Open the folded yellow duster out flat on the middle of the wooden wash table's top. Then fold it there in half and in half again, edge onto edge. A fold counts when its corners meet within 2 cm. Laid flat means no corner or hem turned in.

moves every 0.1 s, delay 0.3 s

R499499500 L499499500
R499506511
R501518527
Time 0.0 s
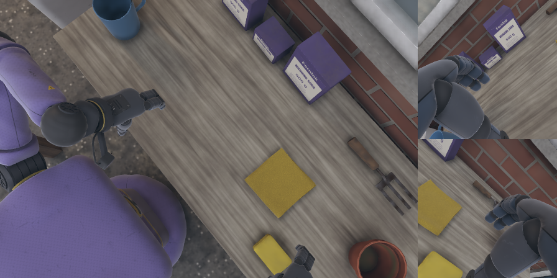C583 R540702203500600500577500564083t517489604i526592607m507592607e523699124 L460681286499600500423499436083t517511604i526408607m507408607e386664316

R502525539500500499500
R502527542
R501527541501499499500
R501526540
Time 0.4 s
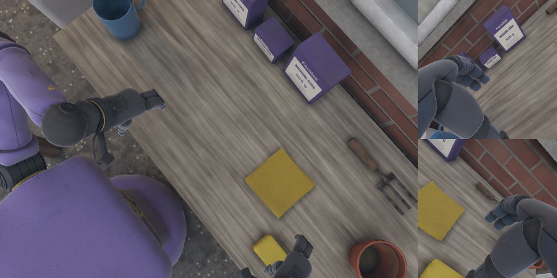C583 R541709213500600500577500564083t517489604i526592607m507592607e526699130 L460681286499600500423499436083t517511604i526408607m507408607e387664316

R502527541
R502527541e508502534
R501520530
R500507512
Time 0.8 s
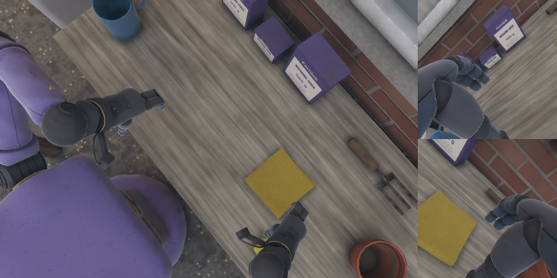C583 R543721231501600501577499564083t517489604i526592607m507592607e531701143 L460681286499600500423499436083t517511604i526408607m507408607e387664316

R499500501 L498498498
hold
hold
hold
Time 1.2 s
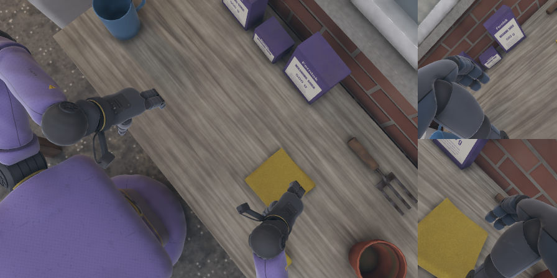C583 R543727239501600501577499564083t517489604i526592607m507592607e532701149 L460681286499600500423499436083t517511604i526408607m507408607e387664316

R499498499
R498497499
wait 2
R500501502
R505516512
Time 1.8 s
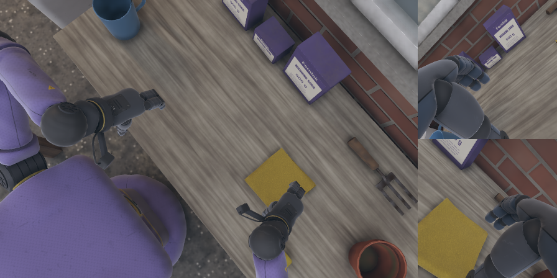C583 R543726239501600501577499564083t517489604i526592607m507592607e532701149 L460681286499600500423499436083t517511604i526408607m507408607e387664316

R510532522
R511539526
R510538524
R506532515
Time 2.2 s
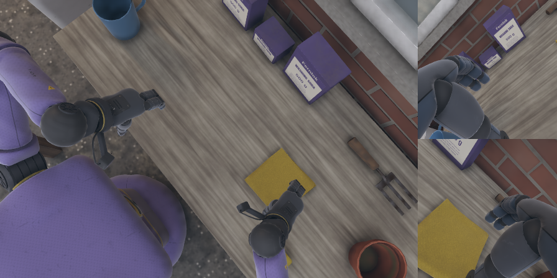C583 R545731242501600501577499564083t517489604i526592607m507592607e533704153 L460681286499600500423499436083t517511604i526408607m507408607e387664316

R502526507e501510507
R500521502
R500517500
R499514499
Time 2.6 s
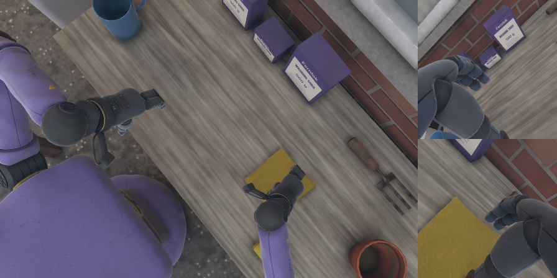C583 R549747251501600501577499564083t517489604i526592607m507592607e534710159 L460681286499600500423499436083t517511604i526408607m507408607e387664316

R499509499
R499504499
R499503499500499500500
hold
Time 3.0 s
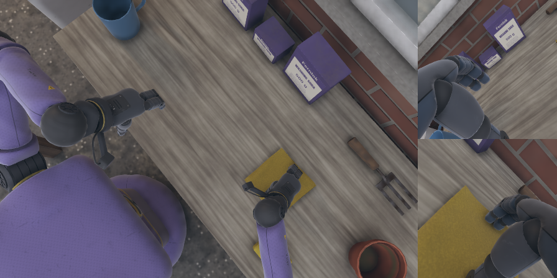C583 R549754251501600501577498564083t517489604i526592606m507592606e534713159 L460681286499600500423499436083t517511604i526408607m507408607e386664316

hold
R499501499
R499500499
hold
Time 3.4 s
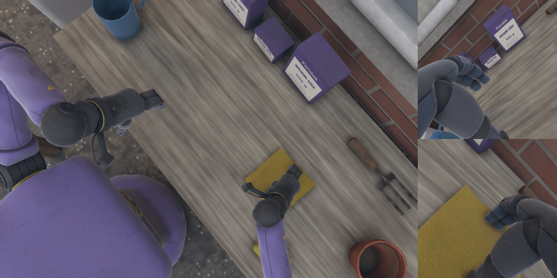C583 R549754251501600502576498565083t517489604i526592606m507592606e534713158 L460681286499600500423499436083t517511604i526408607m507408607e387664316

hold
R487500508 L499509509500507499500t500497501i500503500m500501500
R475500516499499500500t500501500 L500520520501514499500t500488503i500509501m500505501
R469500521 L499525526500517499500t500495502i500504501m500502501
R469500520500498500500e498497525 L499524524500517499500t500483503i500513501m500508501
R469500519t501500500e497496525 L500524523501517499500t500499500i500501500m500499500
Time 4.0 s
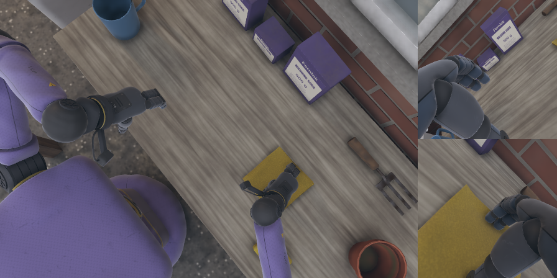C583 R545754255502600501576498565083t516489604i526592606m507592606e534713162 L460685290500600500417500444082t517508605i526410607m507410607e384669320

R469499519 L501524523501516499500t500489501i500508500m500503500
R470500519500499500500 L500524523500516499500t500504498i500501499m500501499
R470500519500498500500t502500500 L500523524500517499500t500499500i500504499m500501499
R470499519 L500523523500517499500t500486500i500513500m500506500
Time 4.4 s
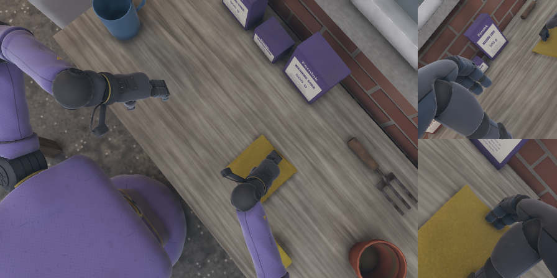C583 R532754263502600502575498566083t516489604i526592606m507592606e533711173 L461696301502600500405502467067t517498607i526416608m507416608e378682329

R470499519500498500500 L501524523500516499500t500500499i500504499m500504499
R470500519t501501500e491498528 L501524523501516499500t500503499i500503500m500503500e491521507
R471500519500499500500e489497528 L500524523501517499500t500506498i500502499m500502499e492518505
R471499518500499501500i500499501m500499501e488499527 L500523523500517499500t500501499
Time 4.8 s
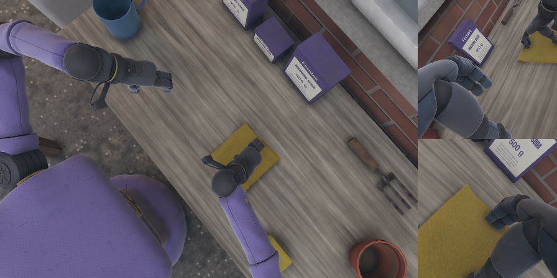C583 R520754272502600501573498568083t517489604i526592606m507592606e531711184 L461707312503600500400503492052t517490607i526423607m507423607e372694334

R471499518500498501500e487500527 L501524523500517499500i500505500m500505500
R472500519 L501524523500517499500t500498500i500502500m500501500
R471500519500499500500t500501500 L501524523500517500500t500488500i500508500m500505500
R471500518500499500500t500502500 L501524523500516499500t500495500i500504500
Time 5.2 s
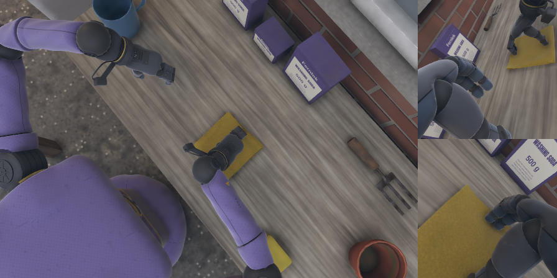C583 R508754281501600501572498569083t518490604i526592607m507592607e526710195 L462718322504600499402504517055t517495606i526425606m507425606e369702336

R473500517500498500500i500498500m500498500 L501522521501515499500t500498500i500502500m500501500
R483500510t500502500 L500513513501510499500t501486498i500512498m500507499
Rt501503501 Lt500501500i500501500m500501500
Lt500502500i500499500m500499500
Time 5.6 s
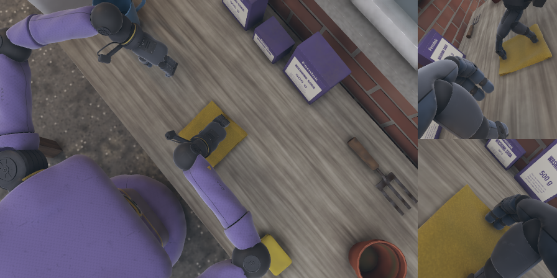C583 R496754289502600501571498571083t517491604i526592607m507592607e519710207 L462729333505600497409506540044t517489606i526430606m507430606e371709337

Ri500499500m500499500
hold
hold
Rt500501500 L500498498
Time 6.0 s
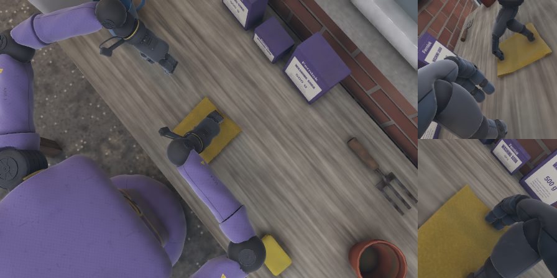C583 R494754290502600502570498571083t517493604i526592607m507592607e518711208 L462730334505600498410506544042t517488606i526431606m507431606e371709337

L500497497
hold
Ri500500499m500500499
hold
hold
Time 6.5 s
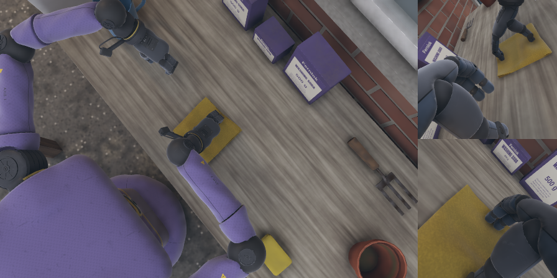C583 R494754290501600501570498571083t517493604i526592606m507592606e518711208 L462730333505600498410506543044t517489606i526430606m507430606e371709337

Ri500500501m500500501
R500494499i500500501m500500501
R500485499
R501481498t500499500e499489499
R501483498t500496500
R503486497500499500500i500499500m500499500
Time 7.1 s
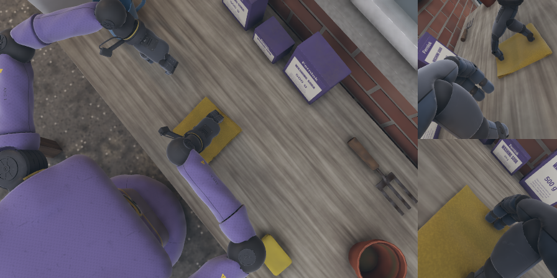C583 R494752290501600501570498571083t517494604i526592607m507592607e518709208 L462730333505600498410506543044t517489606i526430606m507430606e371709337

R505488494500497500500
R509489491500494500500t500501500i500498500m500498500
R512490488500492500500
R515491485500490500500t499503501i500497500m500497500
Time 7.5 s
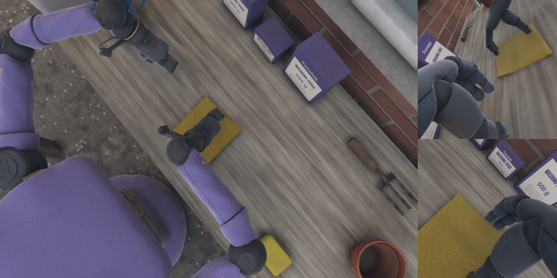C583 R495746289501600501569498573083t517490604i526591607m507591607e519706206 L462730333505600498410506543044t517489606i526430606m507430606e371709337

R518491483500488500500
R521492481500486501500t500507501m500499500
R524493478500485501500t500515502i500493501m500497501
R526494476500483500500t500504500i500495500m500495500e515504465
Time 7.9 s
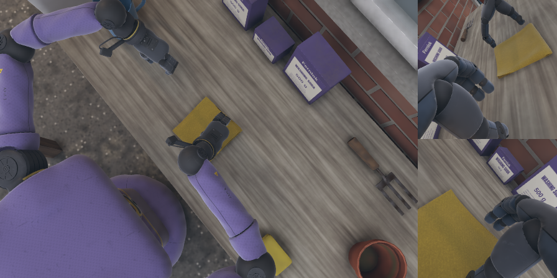C583 R502743284502600501557498582081t517492605i526589607m507589607e525706197 L462730333505600498410506543044t517489606i526430606m507430606e371709337

R527494475500482500500e513504464
R528494475500482500500t500499499i500497499m500497499e511507465
R527496475499482500500t500499500i500499500m500500499e508508469
R527497475499482500500t500512501i500492500m500496500
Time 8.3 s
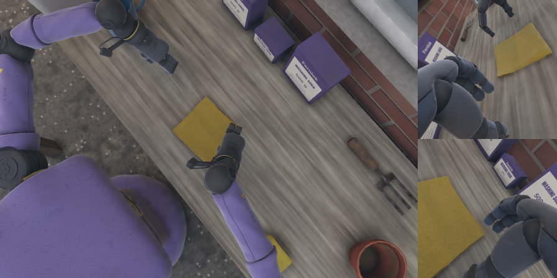C583 R513740274501600501535499594069t517500606i526584607m507584607e531707181 L462730333505600498410506543044t517489606i526430606m507430606e371709337

R527496476500482500500t500504500i500495500m500495500
R527498475500482500500i500495500m500495500
R527498475499482500500t500500499i500495500m500495500
R527498475499482500500t500502499i500495500m500495500
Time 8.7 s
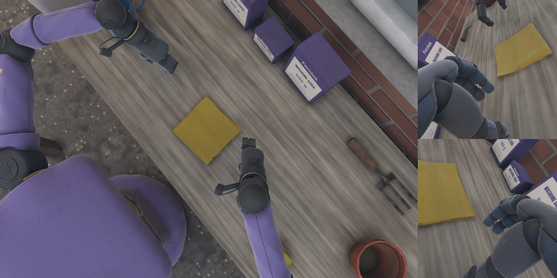C583 R525739264500600501509499600059t517505606i526579606m507579606e534711168 L462730333505600498410506543044t517489606i526430606m507430606e371709337

R527499476500481500500t500504500i500495500m500495500
R521499481500485500500t500509500i500494500
R510499490t501520498i500486498m500492499
Rt500505500i500496500m500498500
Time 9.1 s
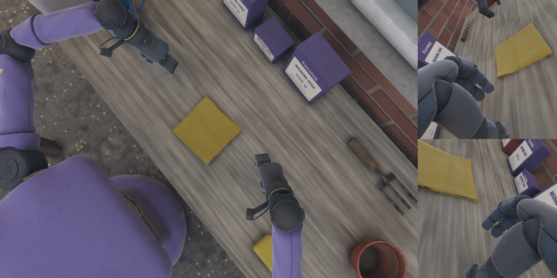C583 R537739253500600501481499598052t517506605i526574606m507574606e535715160 L462730333505600498410506543044t517489606i526430606m507430606e371709337

Rt500495500i500502500m500502500
hold
hold
hold
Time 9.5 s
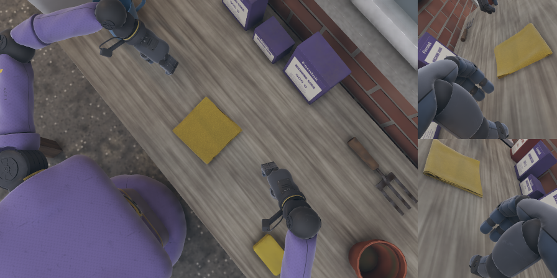C583 R539739251500600500476500597037t517516605i526569606m507569606e535715159 L462730333505600498410506543044t517489606i526430606m507430606e371709337

R499499502500497500500 L514503488501503502500
R500500504500495500500 L529507476501505503500
R501501504500495500500 L536510471501506503500e539495498
R500500504500496500500 L535510471502506503500
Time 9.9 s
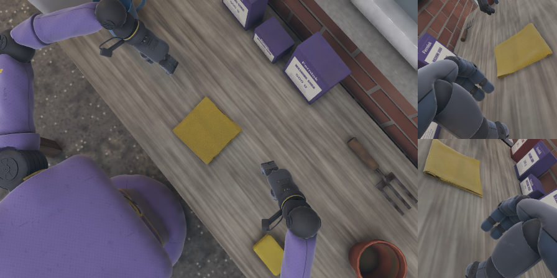C583 R539739251500600500474500597047t517509605i526572606m507572606e535715160 L465731332504600498411505545044t517489606i526430606m507430606e374709337

R499500504500495500500 L534508471502506503500
R500501504500495500500 L534510471502506503500
R501500504500495500500 L534510471502506502500
R500500504500495500500 L534509471502505502500
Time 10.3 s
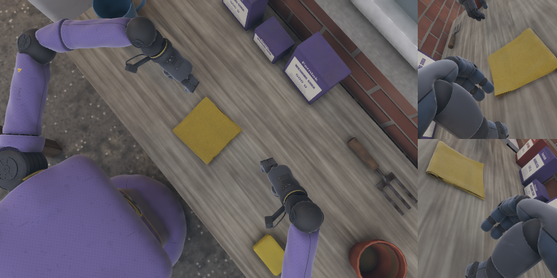C583 R540739254500600500467500594048t517509605i526572606m507572606e534716164 L480735319499600500415499553044t517489606i526430606m507430606e391707335

R500500504500495500500 L534509472502505503500e542499483
R500500504500495500500e499499510 L534510472503506503500e544498479
R500500505500495500500 L534509472503506502500e544501476
R500499505501496499500 L534508471502506502500e544502471
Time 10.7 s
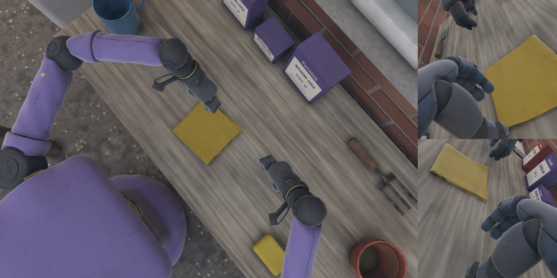C583 R540740256500600500460500592048t517509605i526572606m507572606e534716167 L495740307494600503420494560044t517489606i526430606m507430606e409707329

R499501505500495500500 L534509471502506502500
R499500504500495500500 L531509473502506502500
R499500502 L518506484
L505500494
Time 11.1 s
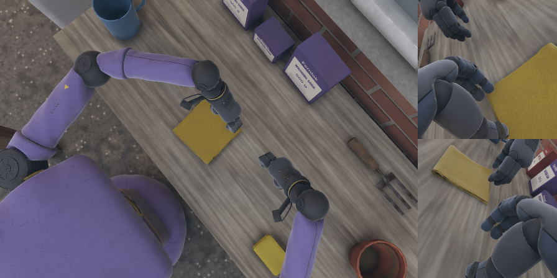C583 R541741258500600500453500588048t517509605i526572606m507572606e534716171 L511744295491599507426488567044t517489606i526430606m507430606e427707317

hold
hold
hold
hold
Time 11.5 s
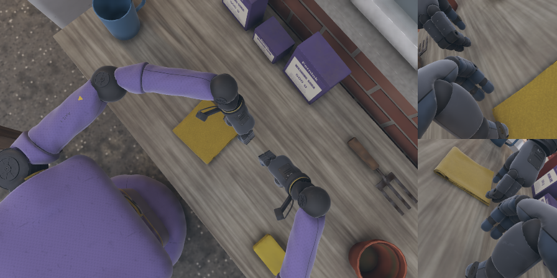C583 R541741259500600500451500587048t517509605i526572606m507572606e534716172 L516746291490599509429487569044t517489606i526430606m507430606e433708312

L498499501
hold
hold
L498499500
hold
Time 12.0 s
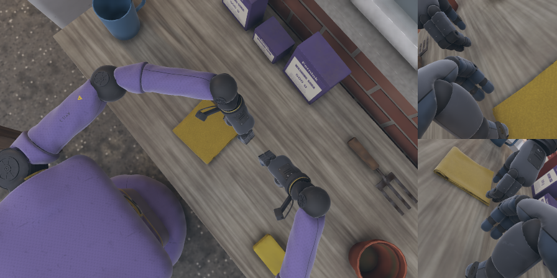C583 R541741259500600500451500587048t517509605i526572606m507572606e534716172 L516746291490599509428487569044t517489606i526430606m507430606e433708312

hold
L496507499
L495515498
L496516499
L498511500
L498507500
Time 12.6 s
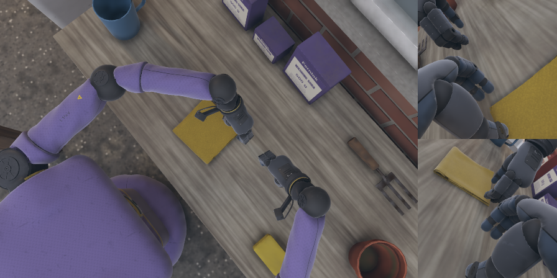C583 R541741259500600500451500587048t517509605i526572606m507572606e534716172 L515750291490599509428487569044t517489606i526430606m507430606e432710313

L498504499
L499502499
hold
hold
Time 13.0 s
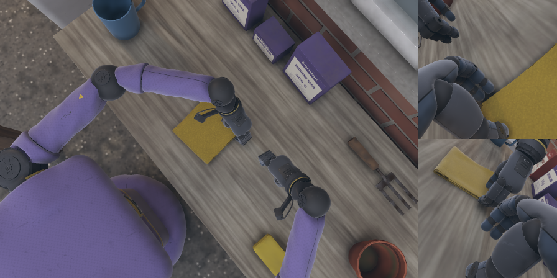C583 R541741259500600500451500587048t517509605i526572606m507572606e534716172 L514754291490599509428487569044t517489606i526430606m507430606e432713314

L498498500
hold
hold
L499500499
L499502500
L498502500
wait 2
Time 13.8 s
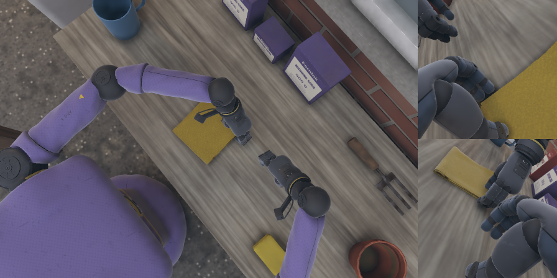C583 R541741259500600500451500587048t517509605i526572606m507572606e534716172 L515754291490599509428487569044t517489606i526430606m507430606e432713314

L498500500496500496500i500499501m500499501e495504505
L497498501492500491500
L496497502491500489500
L497496501491500491500
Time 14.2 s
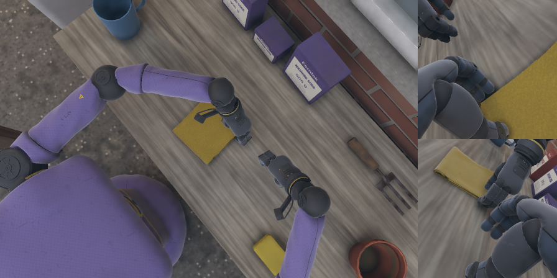C583 R541741259500600500451500587048t517509605i526572606m507572606e534716172 L515755291491599508428488569044t517489606i526430606m507430606e430713315

L498498500494500494500
L499501499
hold
hold
